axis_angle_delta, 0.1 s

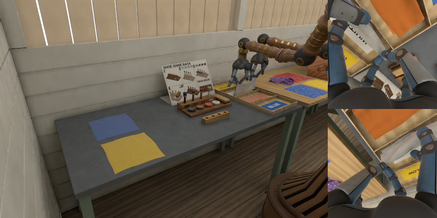R 698 -116 144, 0 0 -100, 96 27 0, 0, tips 0 3 177, 115 0 177, 0 21 176, -116 0 177. L 696 90 131, 0 0 -100, -99 -16 0, 0, tips 0 9 177, 115 0 177, 0 -10 177, -124 0 174. Base. Camera -369 1371 640, 78 -45 -42, -51 -86 -1

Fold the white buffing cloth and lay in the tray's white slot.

right position: 1.0 0.1 -0.5; rotation: -0.13 -0.98 0.17 0.2; gripper: 0.0; thumb: 0.0 0.5 -0.3; index: 0.0 0.0 0.0; middle: 0.0 -0.6 -0.3; ring: -0.1 0.0 -0.1
left position: 0.9 0.0 -0.4; rotation: -0.21 -0.98 -0.04 0.2; thumb: 0.0 -0.6 -0.4; index: 0.0 0.0 0.0; middle: 0.0 0.9 -0.5; ring: -0.6 0.0 -0.4
base: 0.0 0.0 0.0
